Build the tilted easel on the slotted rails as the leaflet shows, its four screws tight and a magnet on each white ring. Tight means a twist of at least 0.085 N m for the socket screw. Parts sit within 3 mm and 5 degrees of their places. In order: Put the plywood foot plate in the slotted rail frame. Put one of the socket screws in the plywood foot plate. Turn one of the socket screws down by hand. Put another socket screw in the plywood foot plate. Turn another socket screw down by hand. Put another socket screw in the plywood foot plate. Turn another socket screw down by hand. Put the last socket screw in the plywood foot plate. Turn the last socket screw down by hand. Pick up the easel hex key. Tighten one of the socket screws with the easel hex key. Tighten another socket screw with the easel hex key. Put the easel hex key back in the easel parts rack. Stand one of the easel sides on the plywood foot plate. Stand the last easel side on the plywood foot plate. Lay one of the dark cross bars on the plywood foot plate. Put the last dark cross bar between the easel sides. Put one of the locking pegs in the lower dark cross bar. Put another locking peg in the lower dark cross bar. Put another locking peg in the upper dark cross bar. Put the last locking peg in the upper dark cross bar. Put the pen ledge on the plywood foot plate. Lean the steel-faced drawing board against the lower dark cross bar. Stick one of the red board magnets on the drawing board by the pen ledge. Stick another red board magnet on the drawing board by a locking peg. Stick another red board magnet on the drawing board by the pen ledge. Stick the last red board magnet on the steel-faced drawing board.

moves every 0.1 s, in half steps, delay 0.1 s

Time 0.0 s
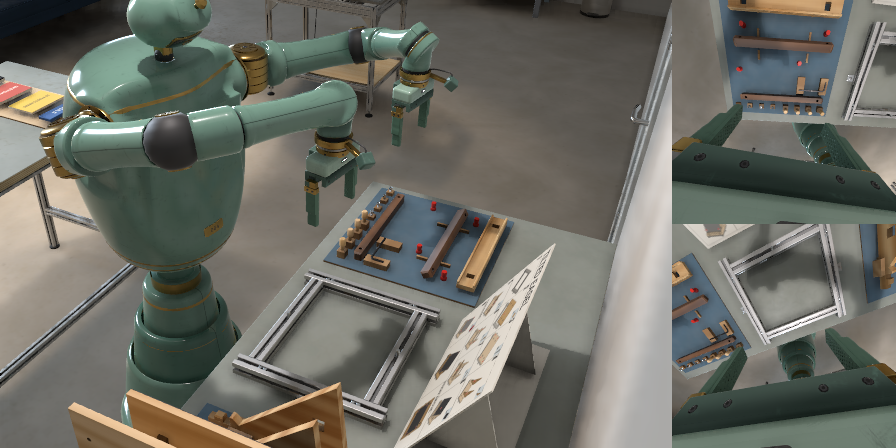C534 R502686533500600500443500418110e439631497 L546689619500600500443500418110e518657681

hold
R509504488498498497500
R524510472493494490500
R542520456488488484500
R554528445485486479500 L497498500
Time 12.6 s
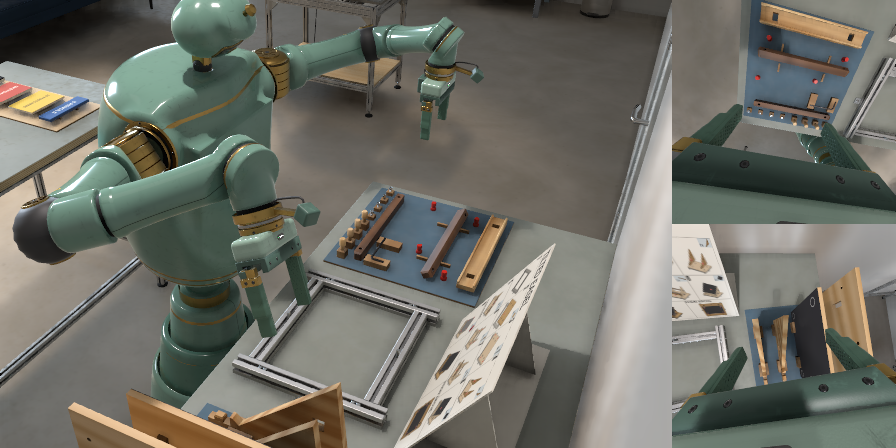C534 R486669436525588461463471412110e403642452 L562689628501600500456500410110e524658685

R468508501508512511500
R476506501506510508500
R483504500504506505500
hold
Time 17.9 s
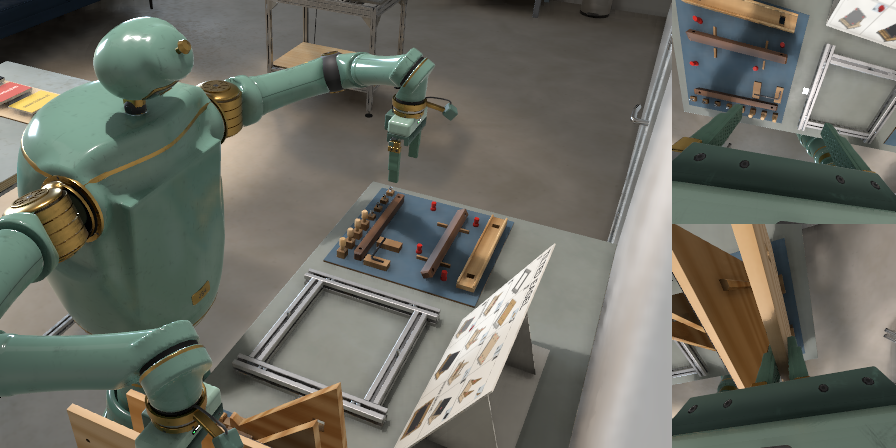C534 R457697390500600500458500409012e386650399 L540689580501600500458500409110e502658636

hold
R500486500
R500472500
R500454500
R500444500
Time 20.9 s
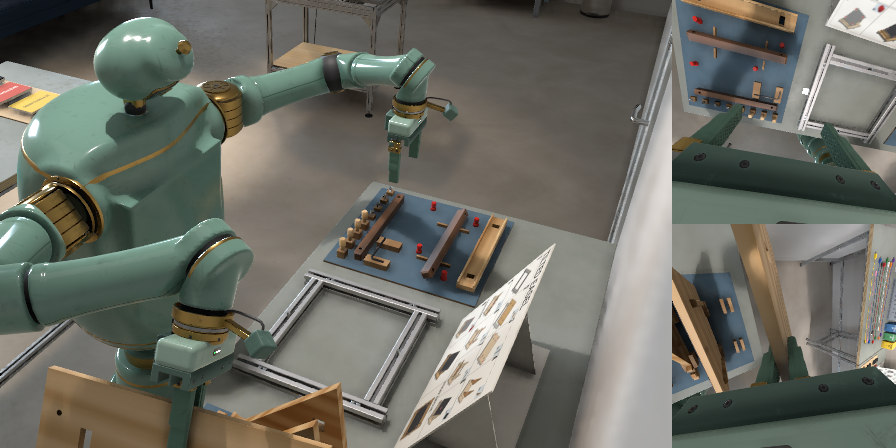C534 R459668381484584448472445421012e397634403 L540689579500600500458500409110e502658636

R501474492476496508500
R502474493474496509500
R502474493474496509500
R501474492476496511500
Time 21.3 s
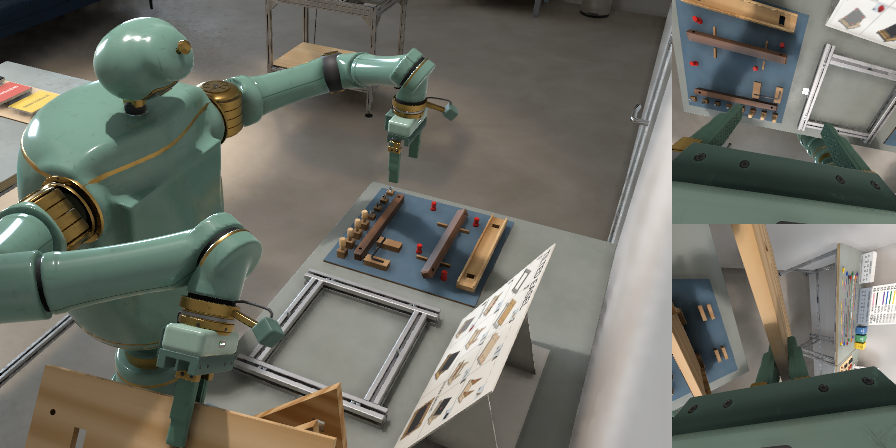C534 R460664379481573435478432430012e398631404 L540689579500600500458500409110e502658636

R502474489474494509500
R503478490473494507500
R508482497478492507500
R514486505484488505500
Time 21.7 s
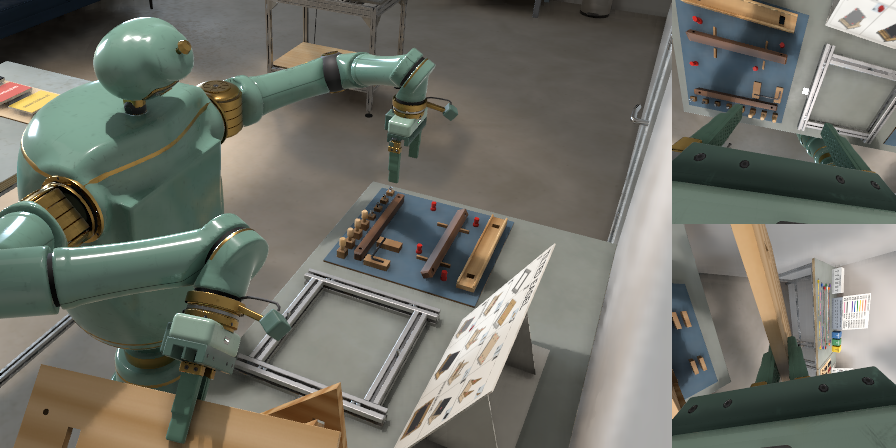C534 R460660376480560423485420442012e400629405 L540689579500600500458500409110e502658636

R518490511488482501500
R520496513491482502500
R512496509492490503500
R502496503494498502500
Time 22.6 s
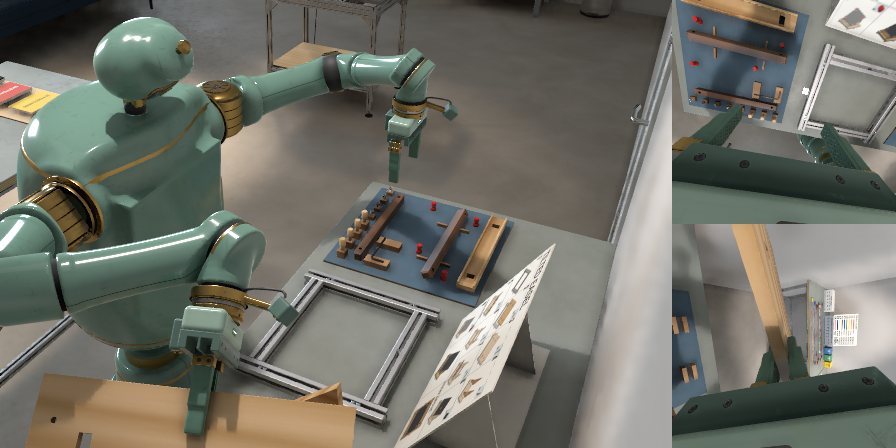C534 R465660378490556418492417444012e400632404 L540689579500600500458500409110e502658636

R517494510489484498500
R525494514487478500500
R525496514490480500500
R524498515490480500500
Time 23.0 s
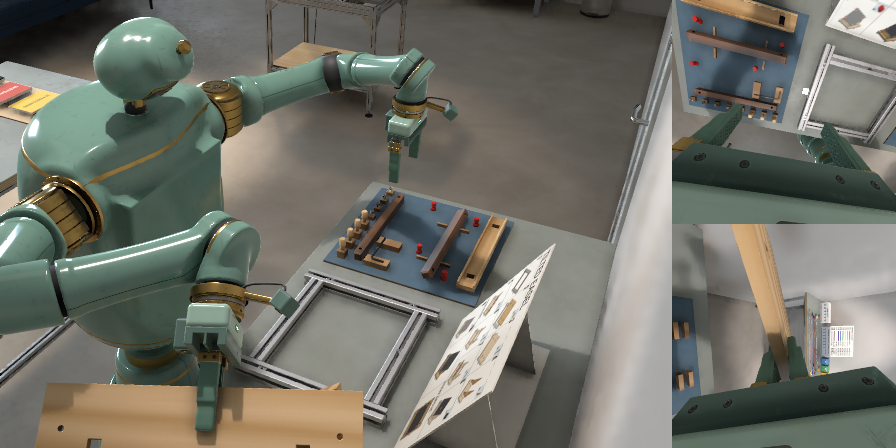C534 R468660380500553415497415447012e400635403 L540689579500600500458500409110e502658636

R524498515491478502500
R524498515490478500500
R525496517490480500500
R525496517490480500500
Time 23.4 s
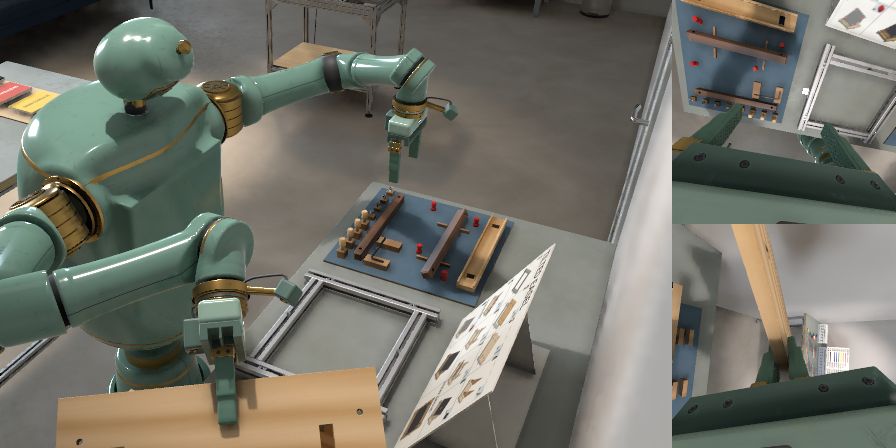C534 R474660383515550415506413450012e399640402 L540689579500600500458500409110e502658636

R523496518492478499500
R523496518490478497500
R523496518490480497500
R523496518490480500500
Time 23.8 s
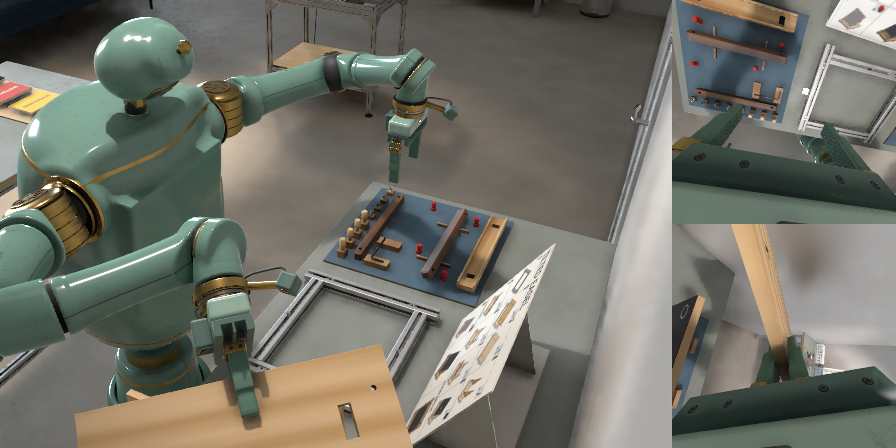C534 R480661386531547417513412455012e398643401 L540689579500600500458500409110e502658636

R523494518492480499500
R523494518490480497500
R523496518490478497500
R524498519490478497500
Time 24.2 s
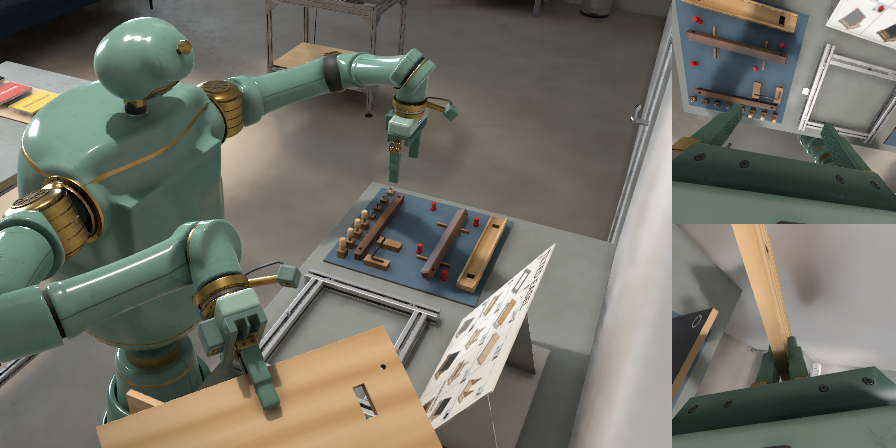C534 R485661389544544422520410460012e397645400 L540689580500600500458500409110e502658636

R523496518490480497500
R522496519490480497500
R522496519492478496500
R522496519492478496500
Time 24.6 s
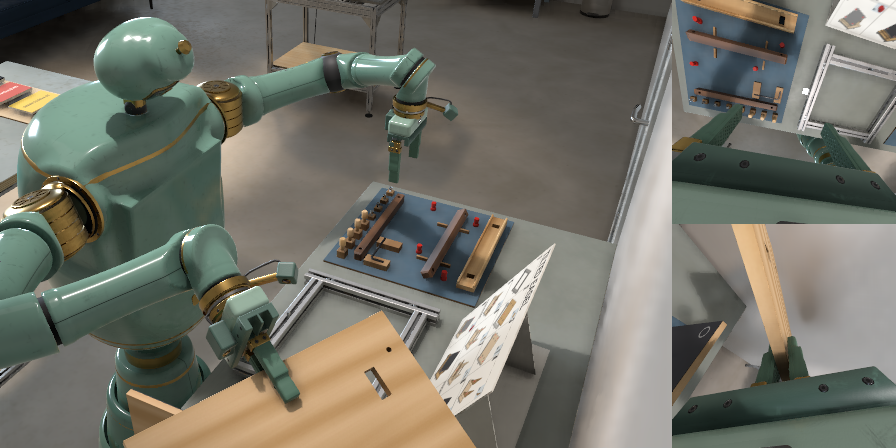C534 R491662393557542429526409468012e395647400 L540689579500600500458500409110e502658636

R523496518492478496500
R523496518492480496500
R522496519492480496500
R517496520492482496500e492500499
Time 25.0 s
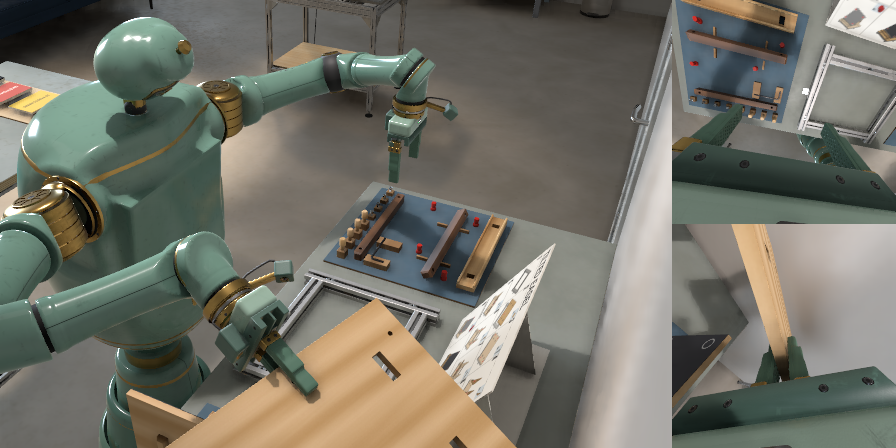C534 R496663397569540439531408475012e393649399 L540689579500600500458500409110e502658636

R511494514494486495500
R506492508
hold
R500494503495500494500
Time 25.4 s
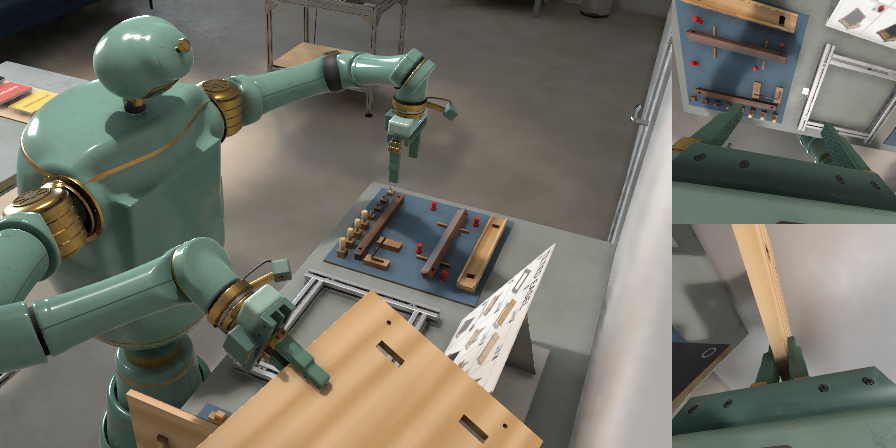C534 R500663399575538447533408480012e392649399 L540689580500600500458500409110e501657636

R500494503496498491500
hold
R496492501
B499501499
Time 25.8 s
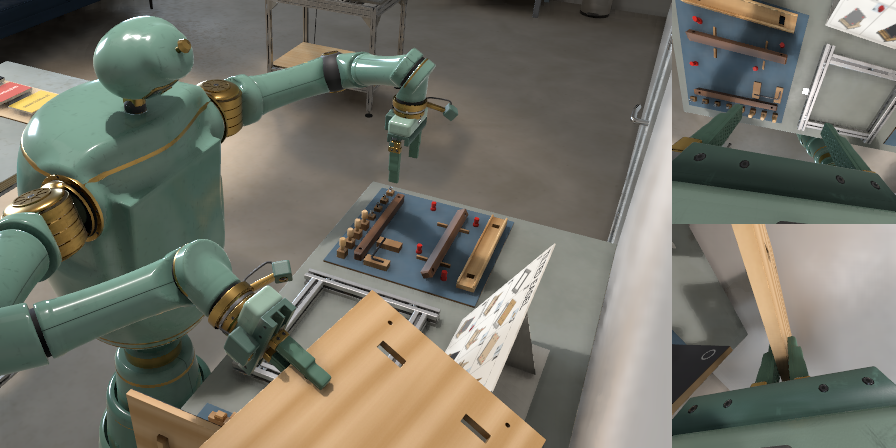C534 R500663399576537446532407480012e392649399 L540689579500600500458500409110e502657636

R498492501497500492500 B496504498
B492509496
B487514494
B482519492
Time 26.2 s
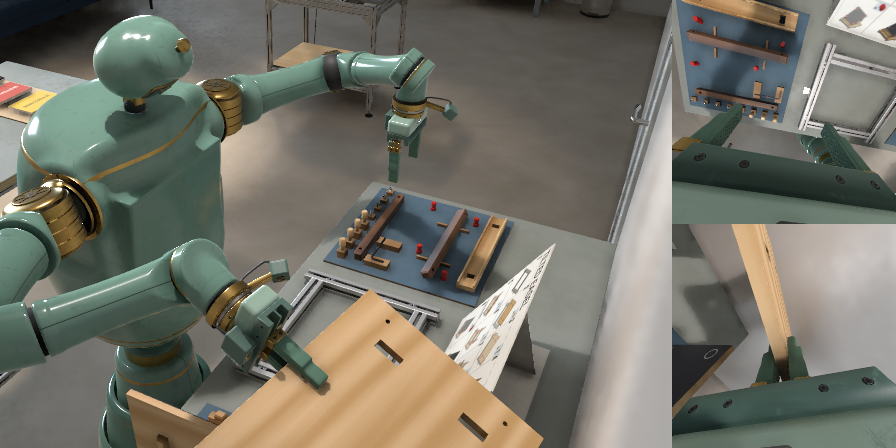C534 R498663400576537446531407480012e390649402 L540689580500600500457500410110e501657638

B479523491
B475526489
B472530487
B470533486
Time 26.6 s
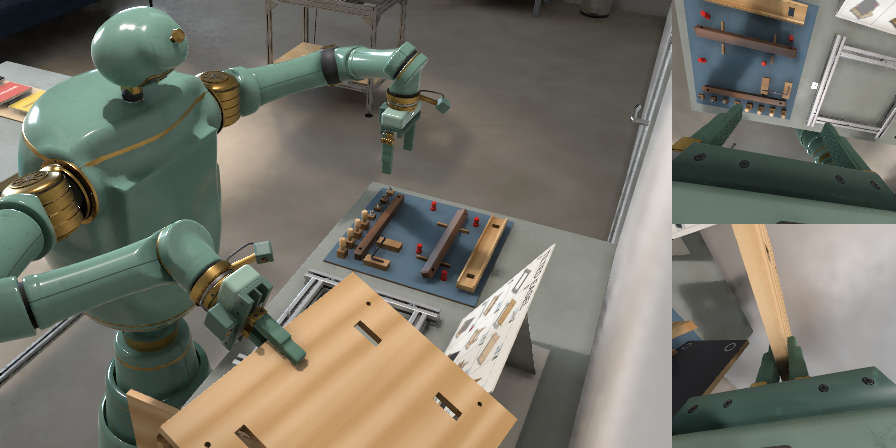C534 R491663411574537444530407479012e383649414 L537689589500600500455500411110e500657648

B468536485
B466537484
B465538483
B465537484
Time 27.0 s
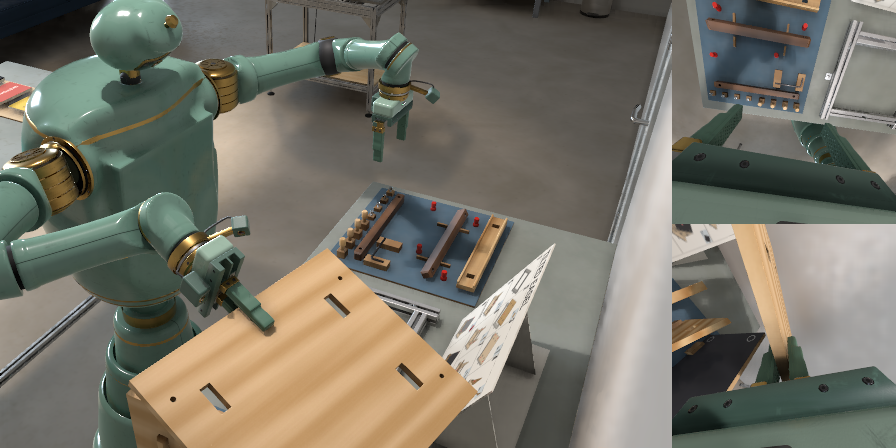C534 R479663426572537441529407478012e372649435 L533689603500600500451500413110e499657662

B466537484
B467537485
B468535485
B470532486
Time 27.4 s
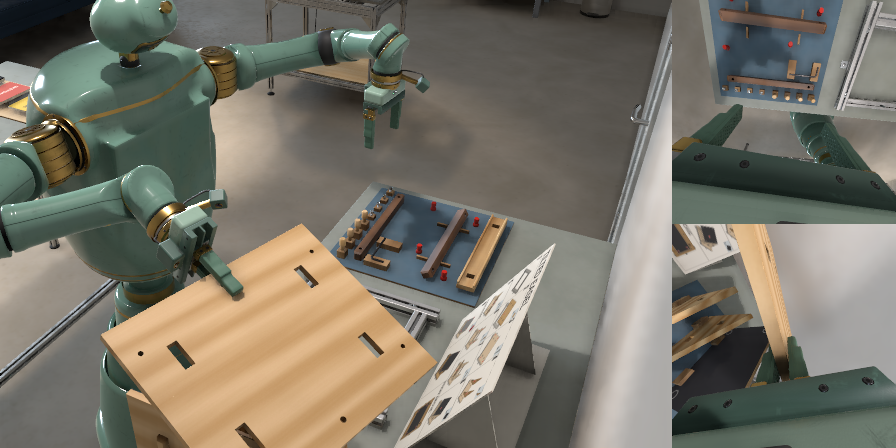C534 R467663443569537437528407476012e361649457 L530689617500600500447500415110e499657678

B473529488
B477525490
B481521491
B484517492
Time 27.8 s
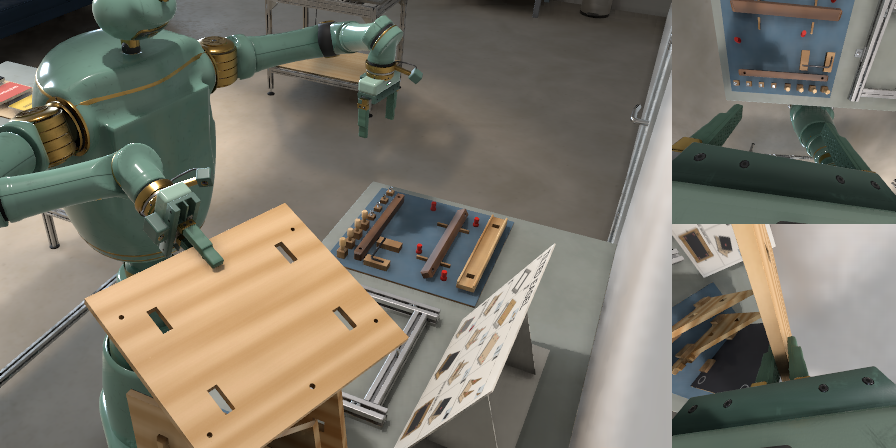C534 R459663458566537435527407475012e353649475 L528689629501600500444500417110e499657691

B488512495
B493507497
hold
hold
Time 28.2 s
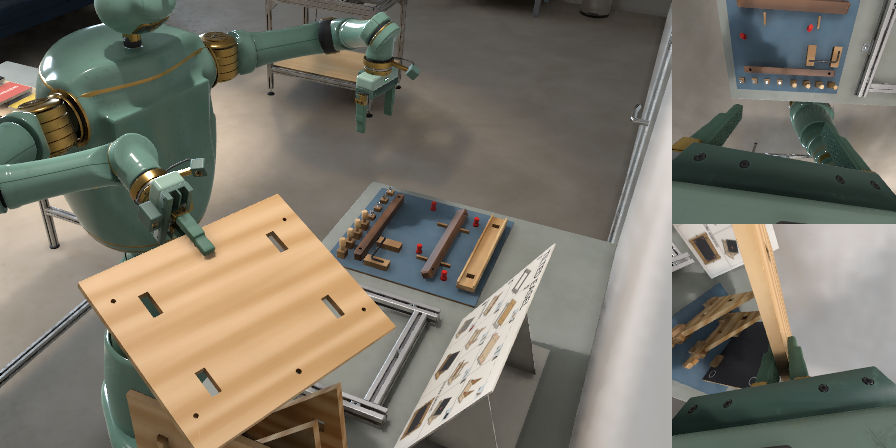C534 R455663464565537434527407475012e349649483 L527689634500600500442500418110e499657697

hold
hold
hold
hold
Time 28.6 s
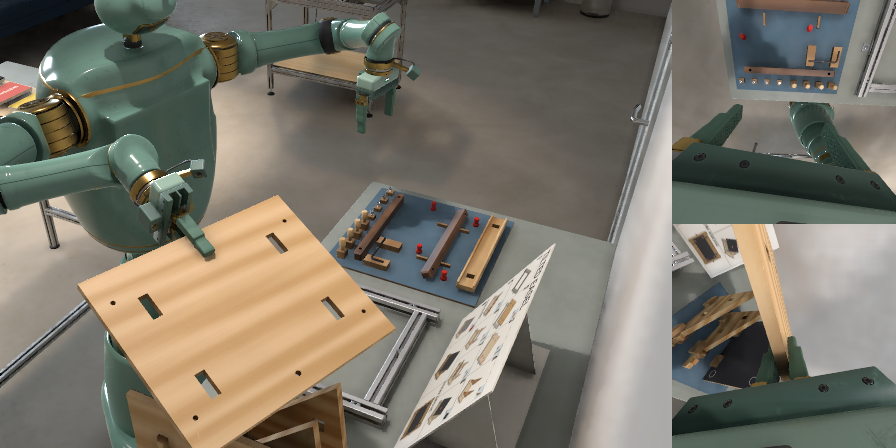C534 R455663464565537434527407475012e349649483 L527689634500600500442500418110e499657697

hold
hold
hold
R498494504 L496506481499506498500
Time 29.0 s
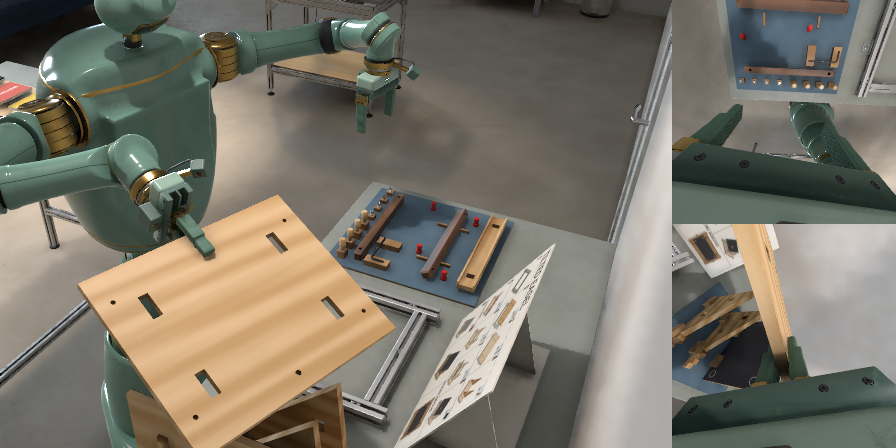C534 R455663464565537434527407475012e349649483 L527689634500600500442500418110e499657697

L495514456497514500500
R498496501 L491520434496522501500
L489524421494526499500
L487526415493528498500
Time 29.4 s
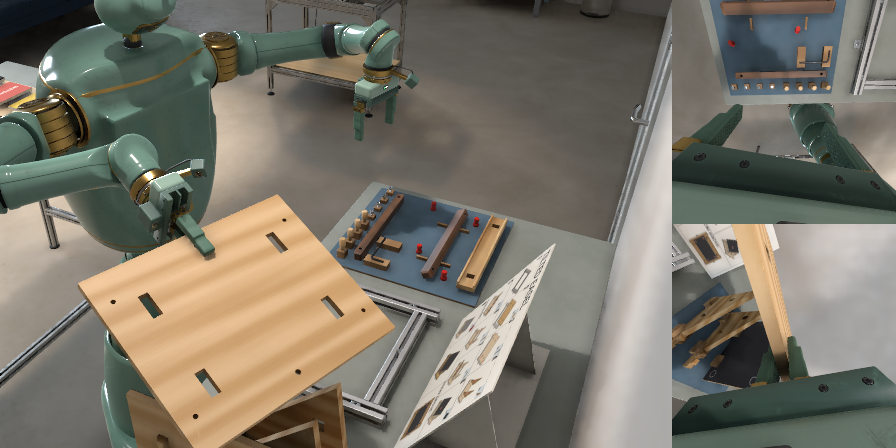C534 R455663464565537434527407475012e349649483 L526692626500600498435499424110e502659691

L487528412493528498500
L486528414493528498500
L484526415493528498500e515534429
L485526416493528498500
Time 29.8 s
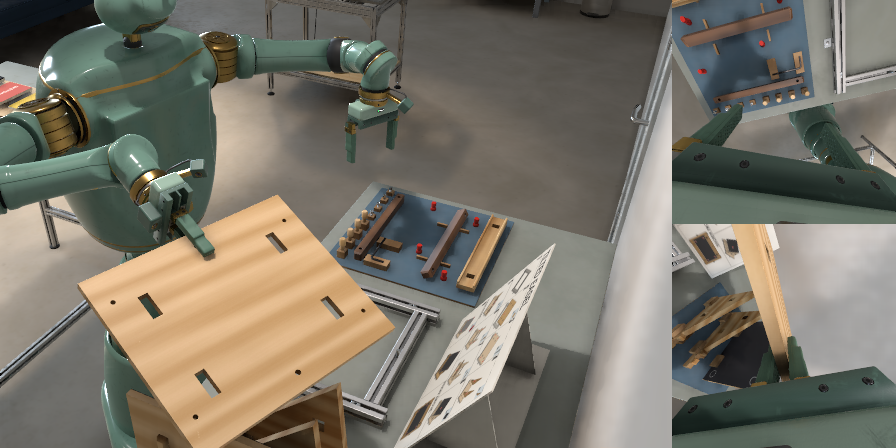C534 R455663464565537434527407475012e349649483 L523698607500600494421497439110e507664677

L486528414493528498500
L487528415493528498500
L486528414494528499500
L486528414493528498500e492538419
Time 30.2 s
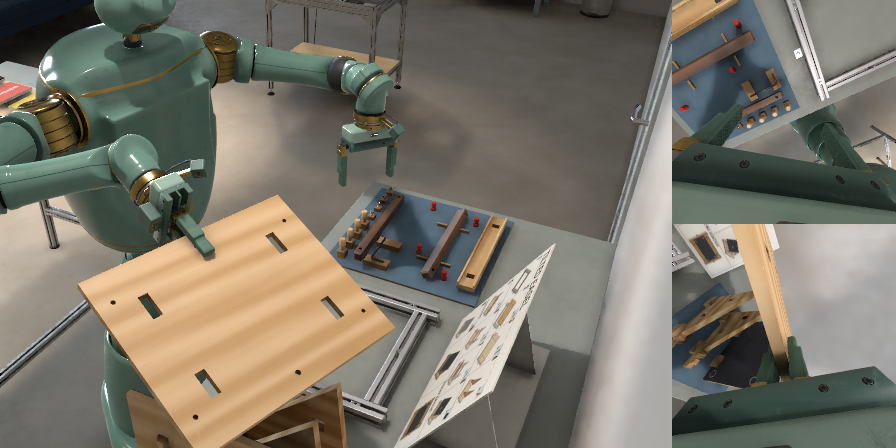C534 R455663464565537434527407475012e349649483 L521704589500600490410496457110e508671661

L486528414493528498500
L488528414493528498500
L488526414493528498500
L487526412493528498500
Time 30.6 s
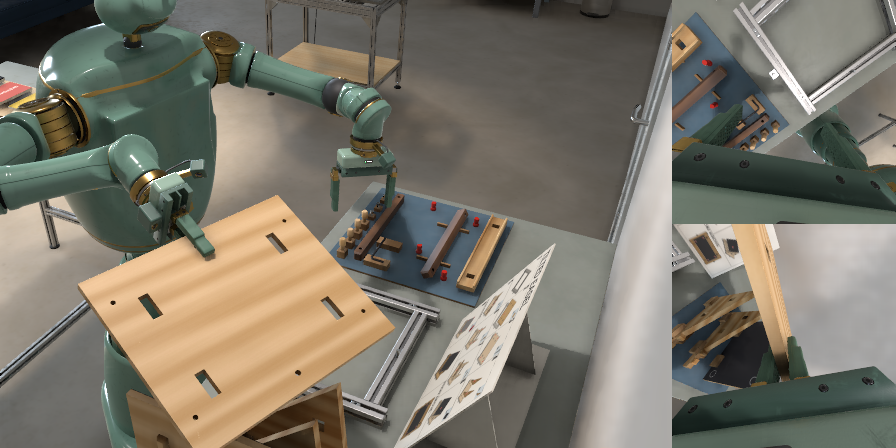C534 R455663464565537434527407475012e349649483 L518710570498599487403495477110e506678644

L487524415492528496500
L487522415492528496500
L489522418495526496500
L491518434495522496500
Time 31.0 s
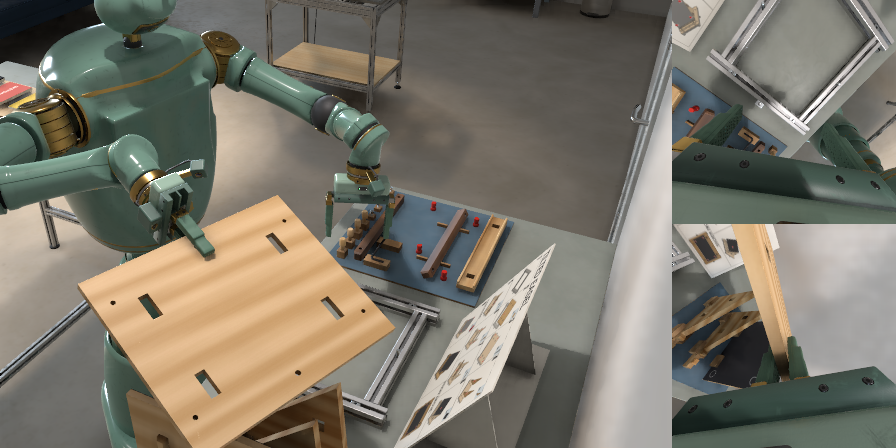C534 R455663464565537434527407475012e349649483 L515716551495599484400495498110e499682627

L494510455496514498500
L497502480496506498500
hold
hold
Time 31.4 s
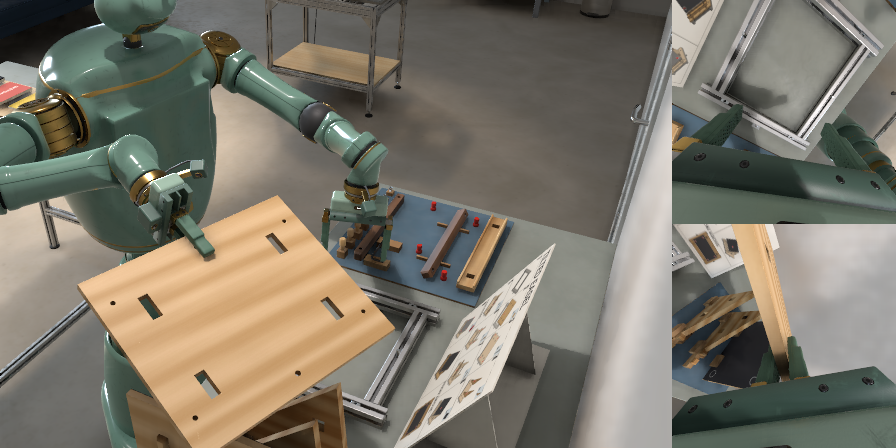C534 R455663464565537434527407475012e349649483 L514719541494598483401495509110e494681617

hold
hold
hold
L500496503
hold
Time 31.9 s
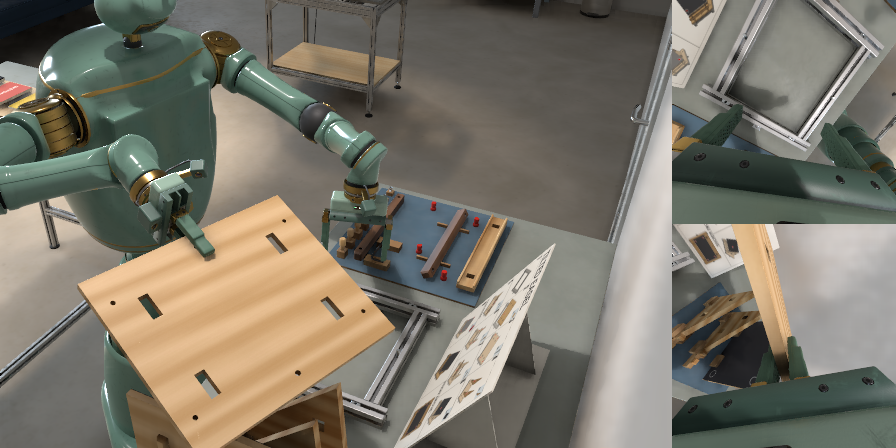C534 R455663464565537434527407475012e349649483 L514719541495598482401496509110e494681617

hold
hold
R506498515494496495500 L500496507500502500500
R517504530492492493500 L501496512497504500500
R526510545494490492500 L505496514496506501500
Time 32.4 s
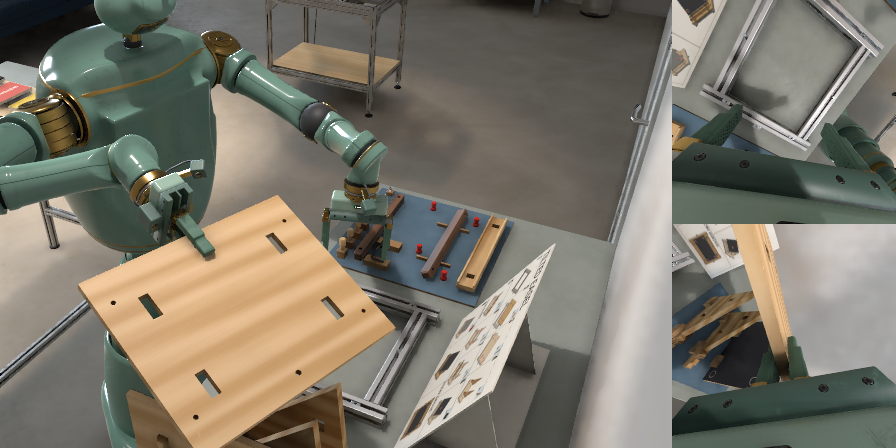C534 R456664465566536434526407476012e349650483 L514718541495598482401496510110e494681618

R532514553494488492500 L509494516496506501500
R536512558494486492500 L509494518494508499500
R536514558494486492500 L506496518494508499500
R535512557493486490500 L506496518496508501500e504512515
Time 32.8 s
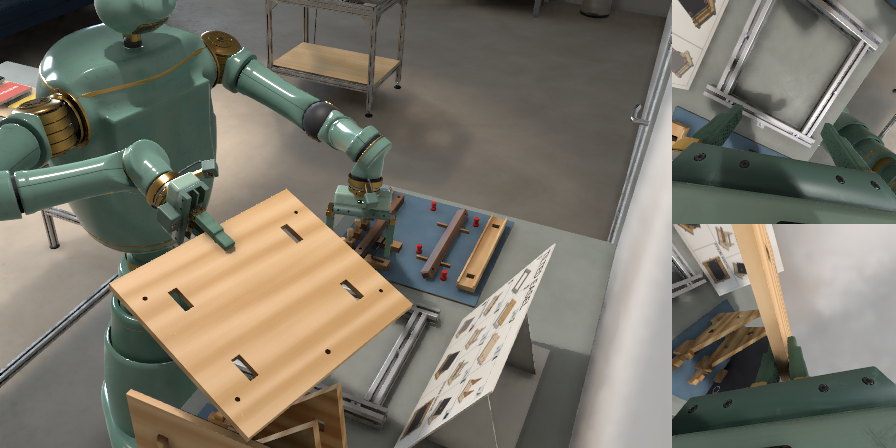C534 R463668475573532440525405479012e355651482 L516718544494597479401497515110e496682622

R536512558491486492500 L508494517496506501500
R535514557491486492500e540504500 L508494517496506501500
R533514558493486490500 L508496517496506501500
R533514558494486489500 L508496517496508501500
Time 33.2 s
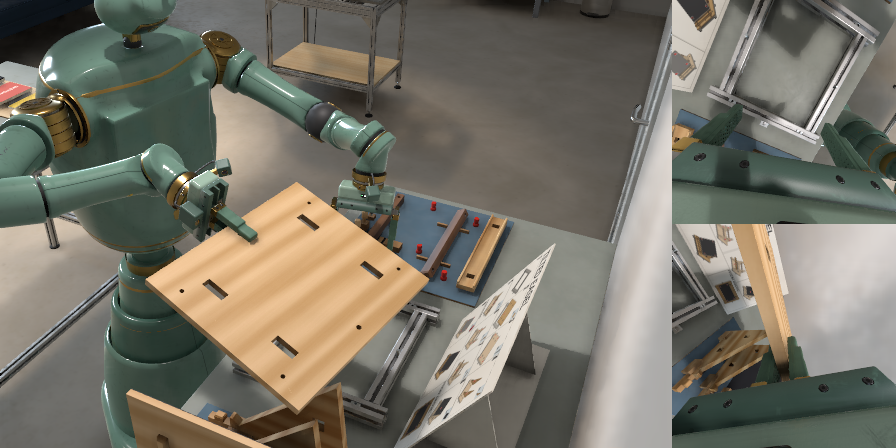C534 R471672486579528446523404485012e363653482 L517717547492597476402497520110e497684625

R530512557494488492500 L506494515494508499500
R533512558493486490500 L508496517494508499500
R533512558493486490500 L506494515496506501500
R525510544494490492500 L505496514497504500500
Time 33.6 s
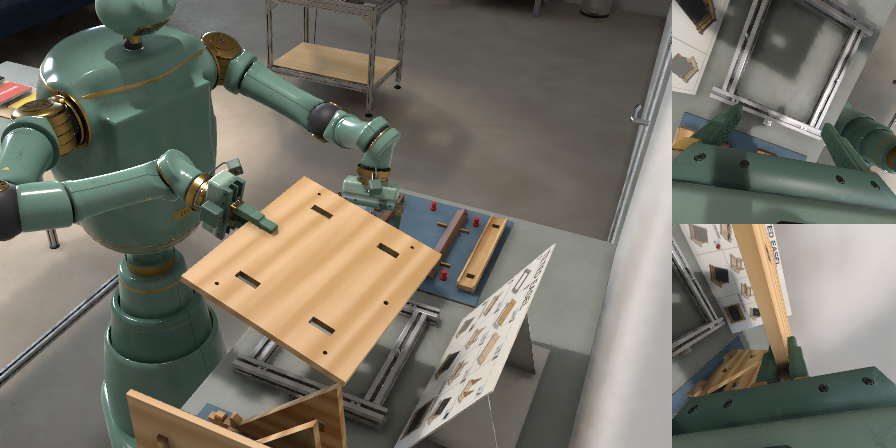C534 R477675497585524453521403489012e372656482 L519716550491596473403498525110e499686629

R516504528495494494500 L502498509497504500500
R505498514
hold
hold
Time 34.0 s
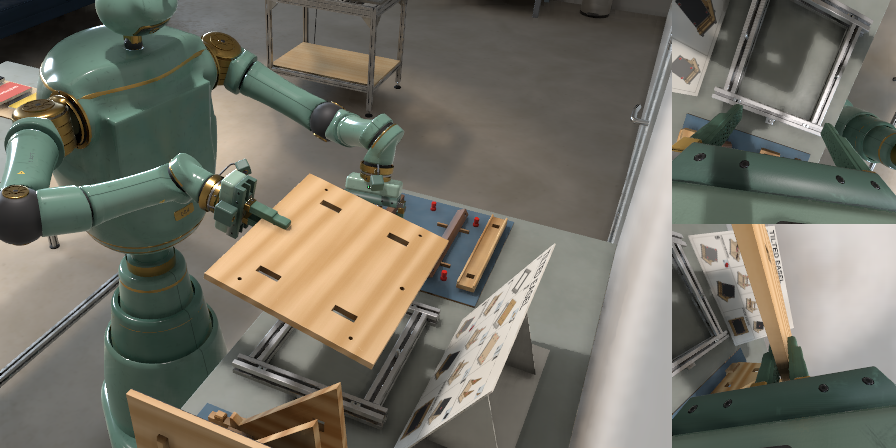C534 R483678505588521458520402492012e377658483 L520716552490595471404498528110e499687631

R498494501
hold
hold
R497492502
R497490502
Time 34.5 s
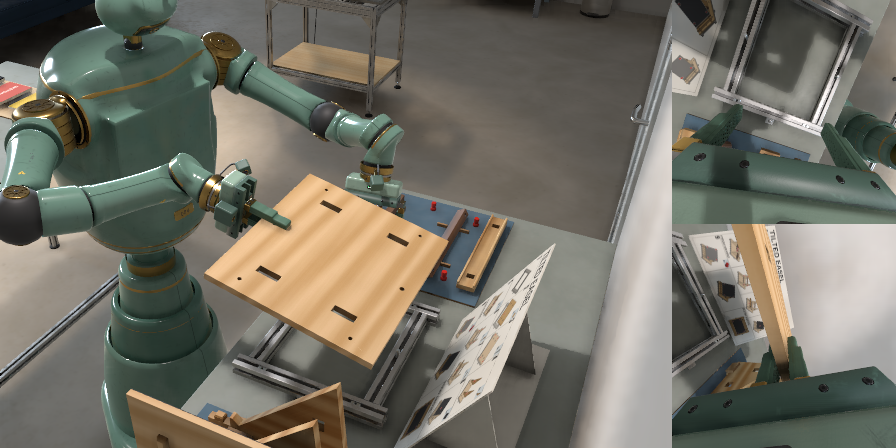C534 R483678505588521459520402492012e377658483 L520716552490595471404498528110e499687631

hold
hold
hold
R498510501497500492500
R497528502
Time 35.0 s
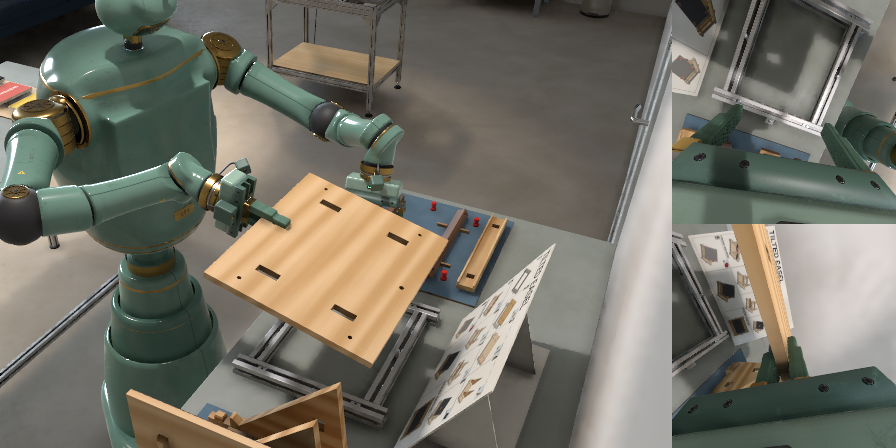C534 R483678505588521458520402492012e377658483 L520716552490595471404498528110e499687631

R495544504497500492500
R496550505e502530503
R495558506497500492500
R493560508
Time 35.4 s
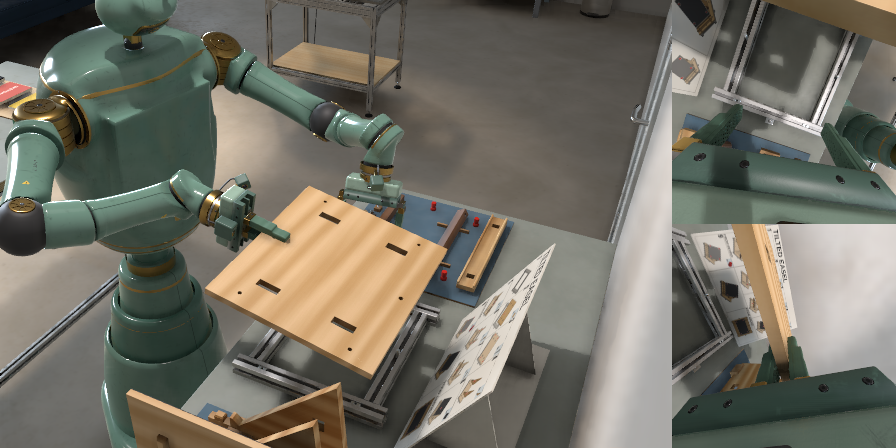C534 R482687505589518459517402492012e378664483 L520716552490595471404498528110e499686631

R492564506496500495500
R494558505495500494500
R494558505496500491500
R492558506e506534508
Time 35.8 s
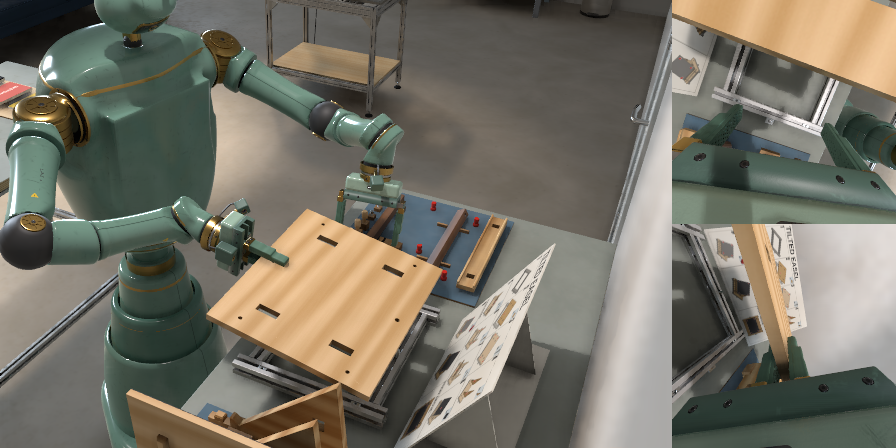C534 R481701506590516459515401493012e378673485 L520716552490595471404498528110e499686631

R494558505497500492500
R495558504
R494562505495500494500
R492558506495502494500
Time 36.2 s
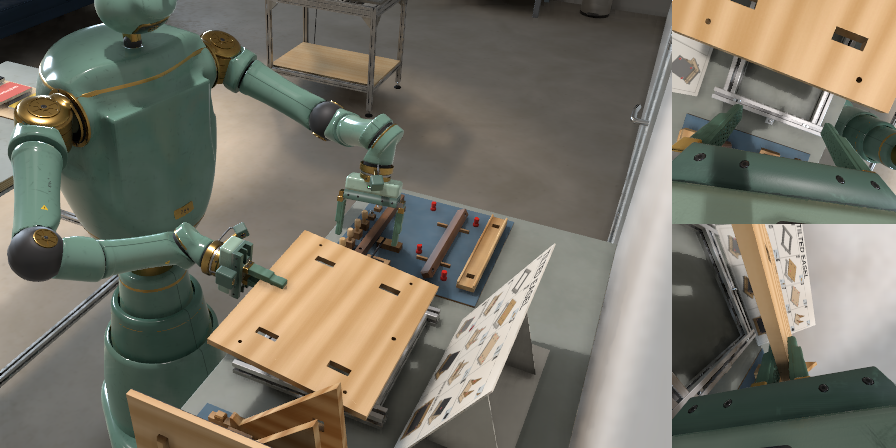C534 R481715507590514459512401494012e379681487 L520716552490595471404498528110e499686631

R495552516
R502544526497500492500e519532518
R510532540
R515524551
